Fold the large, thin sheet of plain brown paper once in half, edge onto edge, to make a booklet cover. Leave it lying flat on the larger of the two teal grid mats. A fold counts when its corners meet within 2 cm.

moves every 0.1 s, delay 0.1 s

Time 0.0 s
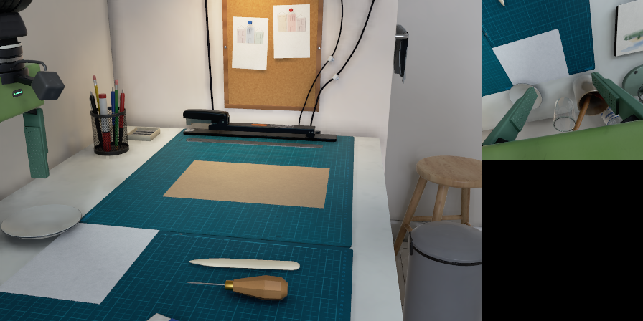C518 R430556402500600500480500402104e516420375

hold
B500498500
B500492500
B500484500
B500475499
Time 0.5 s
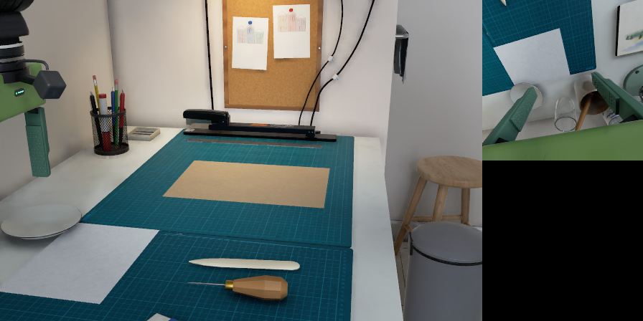C518 R431556404500600500480500402104e516420376

B500467499
B500460499
B500454500
B500448500
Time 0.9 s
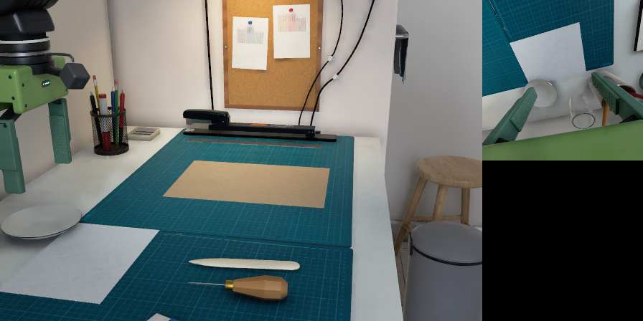C518 R434556419500600500479500402104e519420389

B500443499
B501439499
B501435499
B500433499
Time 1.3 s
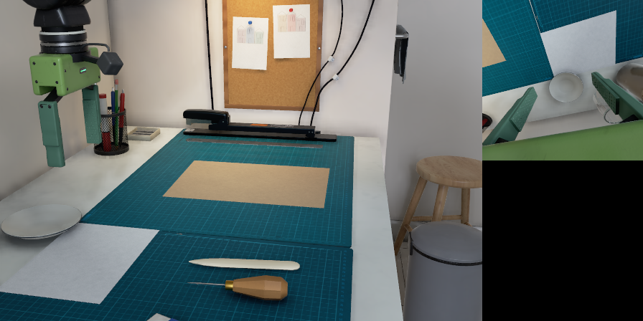C518 R439556444500600500479500402104e524420413

B500432499
B500432499
B501433499
B501435498
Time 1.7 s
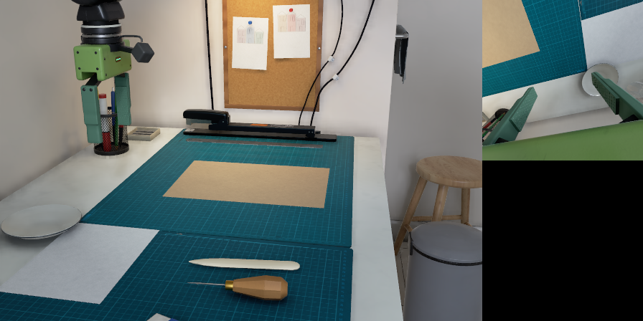C518 R445556473500600500479500402104e530420442

B500438499
B500442499
B501447499
B501452499
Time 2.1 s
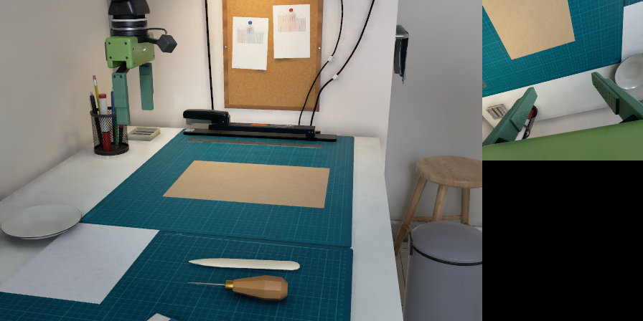C518 R451556500500600500479500402104e536420468

B500458500
B500465500
B501473499
B501481499
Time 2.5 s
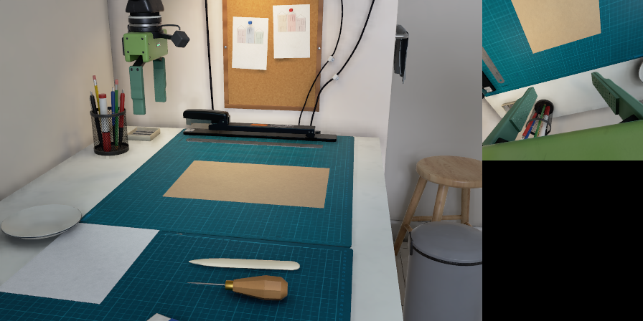C518 R454556517500600500478500402104e540420487

B500489500
hold
hold
hold
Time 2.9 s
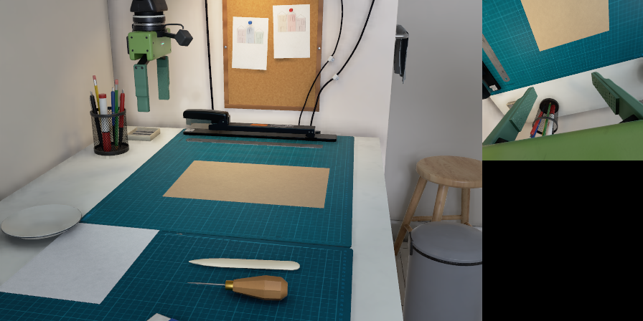C518 R455556521500600500478500402104e541420492

hold
hold
R510503492
R522505483
R531507476
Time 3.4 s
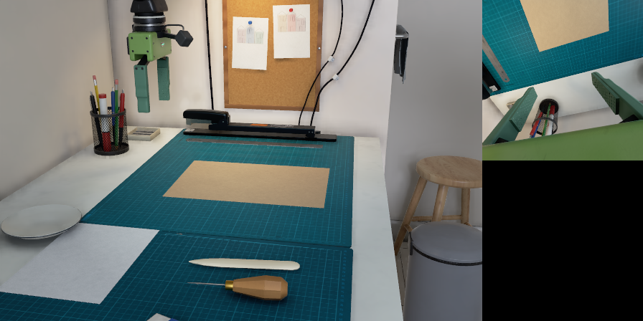C518 R457557520500600500478500402104e541419491

R534509474
R536512473
R536513473
R535515474
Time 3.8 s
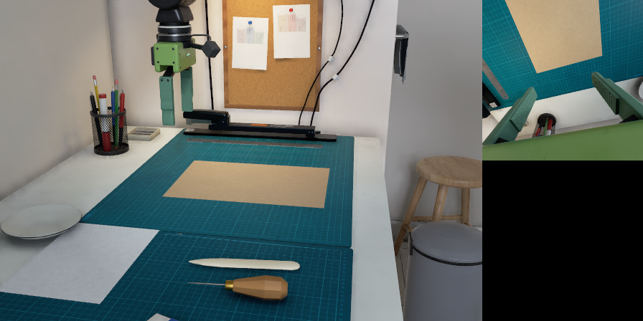C518 R471561509500600500478500402104e545412486

R534517474
R533520474
R532522476
R528524479500499500500
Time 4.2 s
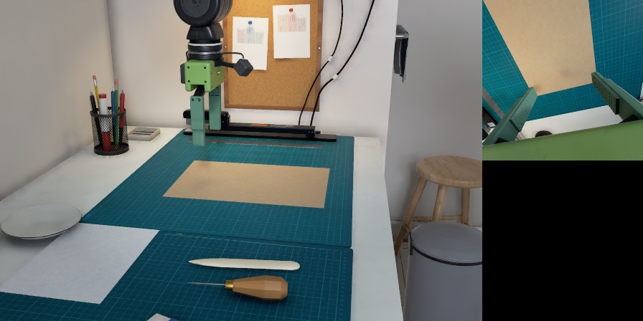C518 R485568498500600500478500402104e547408481

R523524482
R518522486
R513519491
R507511495
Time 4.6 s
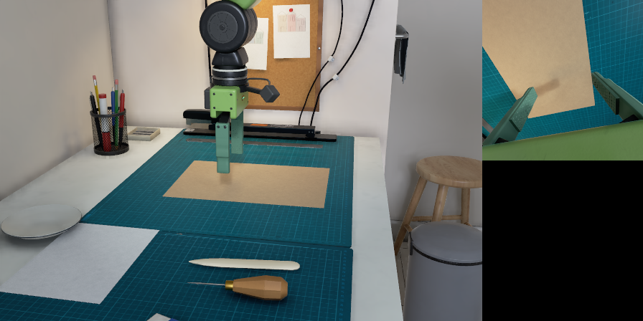C518 R496578490499600500479500402104e544410478

hold
hold
hold
R500501500500517499500
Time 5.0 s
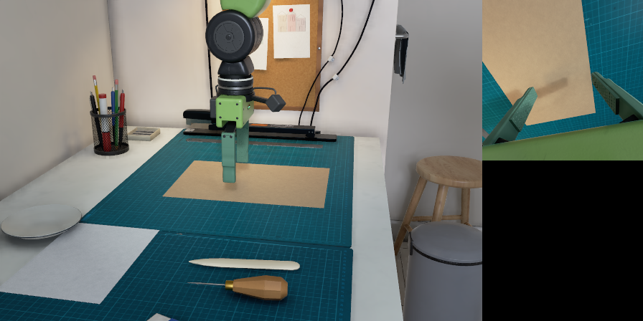C518 R497581489500600500479500402104e543412478

R500500500500534500500
R500500500500541500500
R500500500500541500500
R500500500500541500500
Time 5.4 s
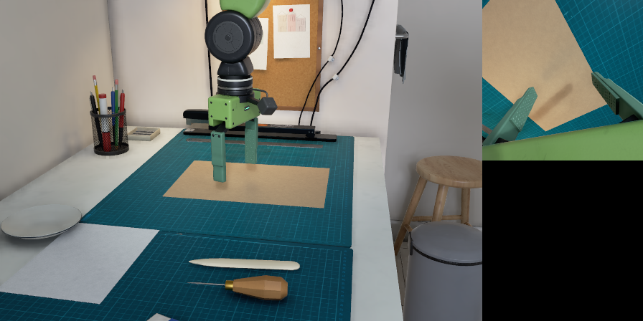C518 R497581489500600500443500418104e543412478

R500500500500541500500
R500499500500542500500
R500501500500542500500
R502499501500537500500
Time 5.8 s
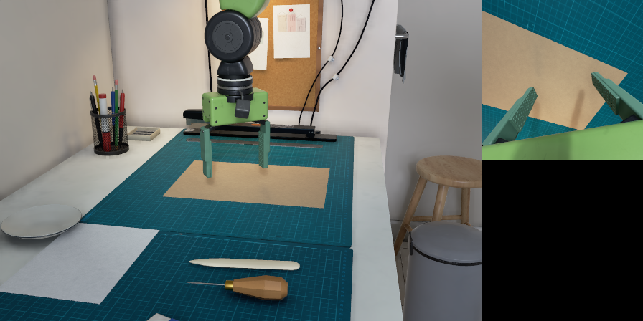C518 R497581489500600500406500466104e543412478

R506496505500525500500
R510494508500515501500
R513496510500511501500
R513499510500511500500
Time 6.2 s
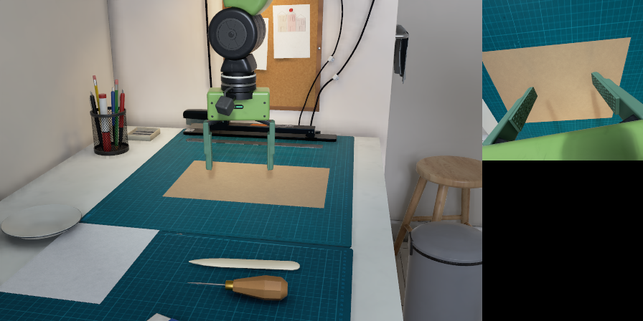C518 R500580490500600500400500506104e545410479

R511503508500509499500
R507505505500506500500
R503504503500503500500
hold
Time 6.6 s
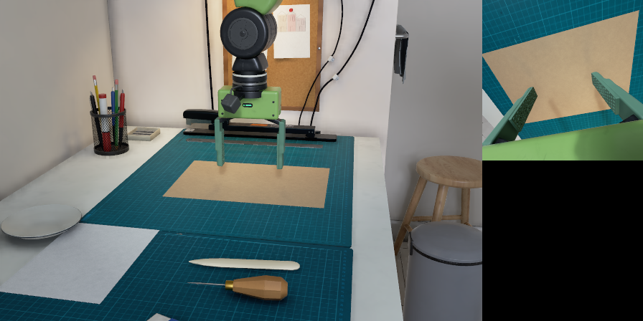C518 R504581494500600500402500519104e546410482

hold
R501503503
R501506507
R500510510
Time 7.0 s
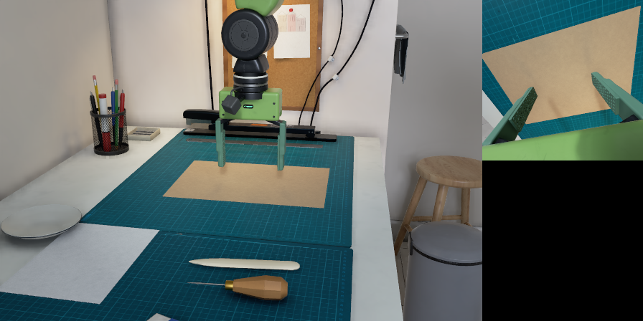C518 R505581494500600500402500520104e545410483

R500512509
R500513506
R500511503
R500510501
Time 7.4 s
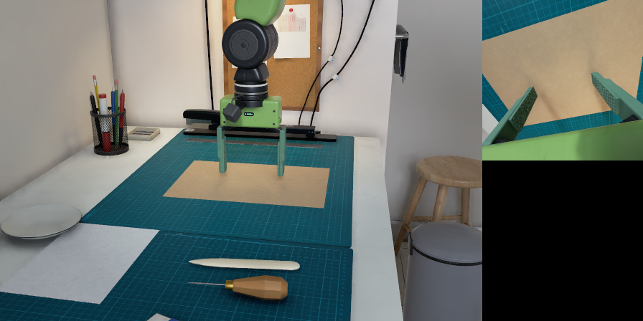C518 R505586498500600500402500520104e543414486

R500509500
R500508500
R500506500
R500505500
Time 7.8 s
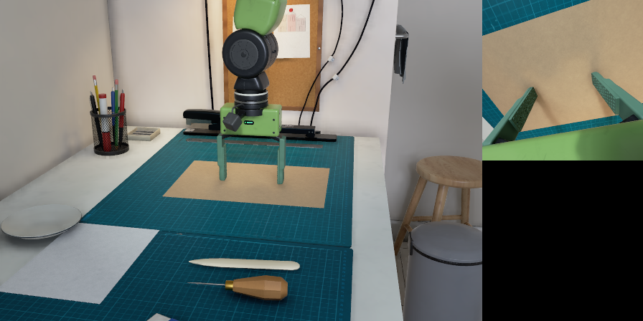C518 R505590498500600500402500520103e541417487

R500507500
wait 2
R500509500
R500512500500500500497
hold
R500513500
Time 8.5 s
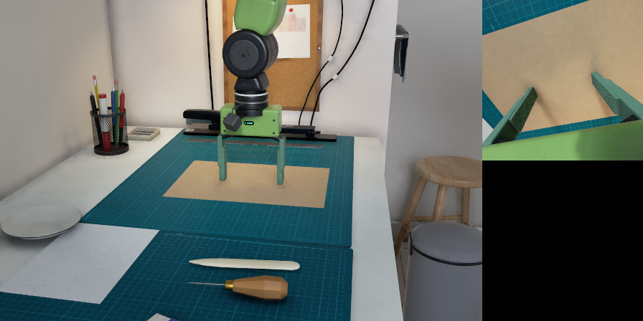C518 R505590498500600500402500520103e541418487

hold
R500512500500500500494
R500513500
hold
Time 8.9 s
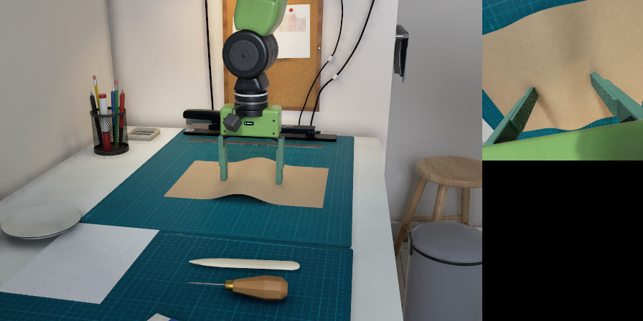C518 R505590498500600500402500520097e541418487

hold
R500512500500500500493
R500513500
R500512500500500500490
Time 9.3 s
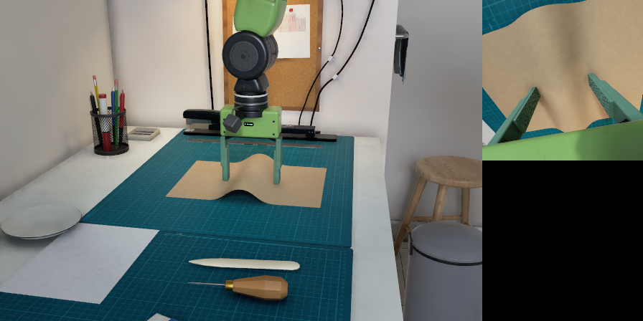C518 R505590498500600500402500520090e541418487

R500513500
R500513500500500500490
R501513500
R500513500500500500490
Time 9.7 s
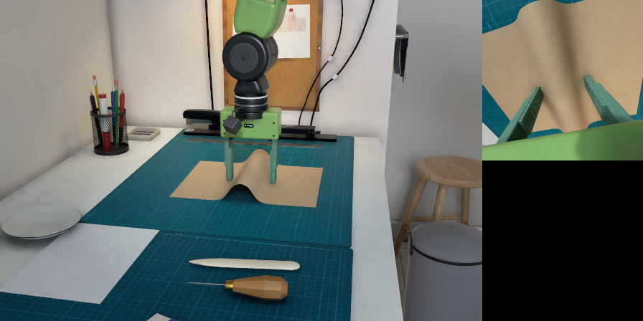C518 R505591498500600500402500520074e540419487

R500514500500500500490
R500513500500500500490
R500514500500500500490
R500513500500500500494
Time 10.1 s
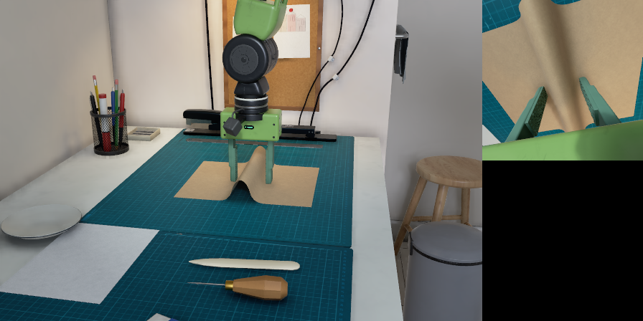C518 R505592498500600500402500520056e540419488

R500513500
hold
hold
R500510500500500500497
R500506500500500500492
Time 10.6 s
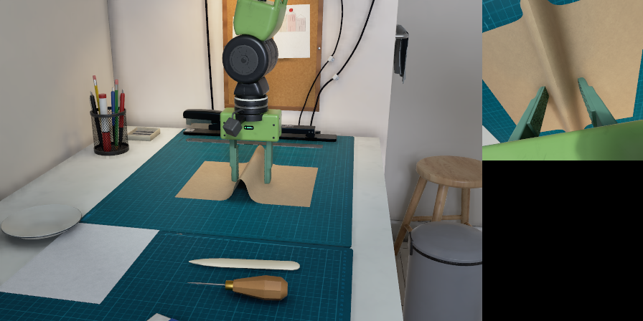C518 R505592498500600500402500520052e540419488

R501502500
R501498500500500500494
R500493500
R500488500500501500493
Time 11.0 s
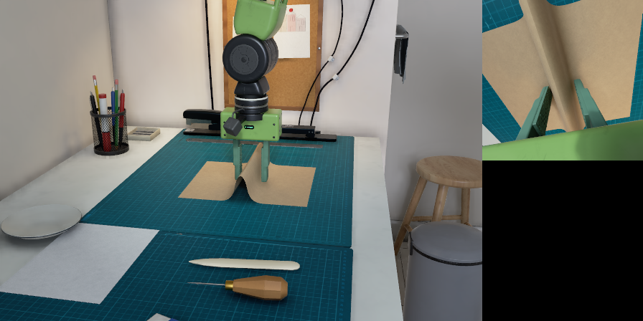C518 R505592498500600500402500520041e540419488

R500481500
R500475500500500500490
R500470500500500500490
R500467500500500499490
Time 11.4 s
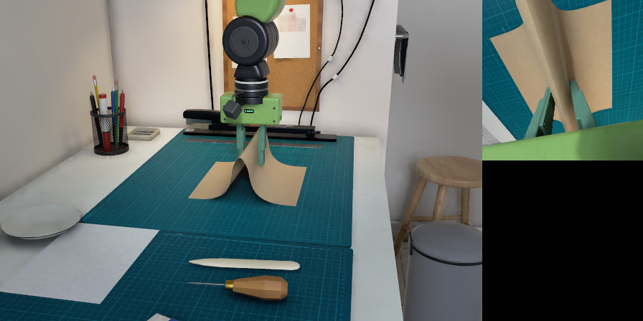C518 R505583498500600500402500520025e544413486

R501468500499500496490
R501473500498500492491
R503481499497500487500
R504486499497500483495
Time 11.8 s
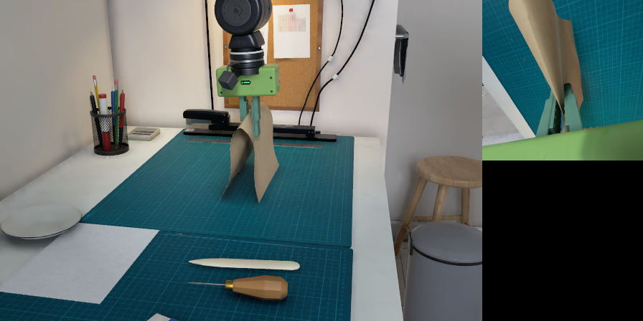C518 R505570498508600498402508521008e551404484

R505492499496500482500
R506495499496500481500
R506498499496500481500
R505499498496500481500
